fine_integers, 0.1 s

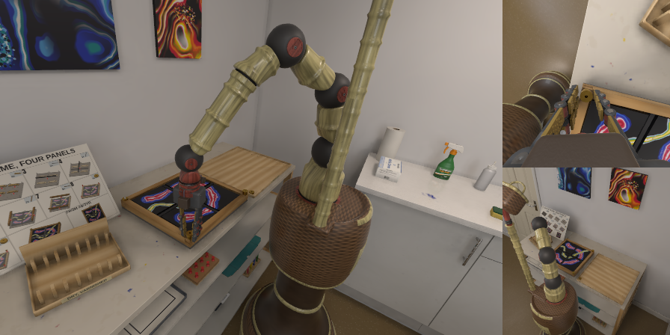R 348 413 930, 0 1 -100, 96 29 0, 33. Base. Camera -106 883 1515, 41 -79 -45, -86 -51 10
34802,41350,93019,-18702,-25114,-126,3287,0,0,0

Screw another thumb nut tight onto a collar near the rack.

34791,41356,92942,-11200,-29293,-133,3289,-2,-8,0
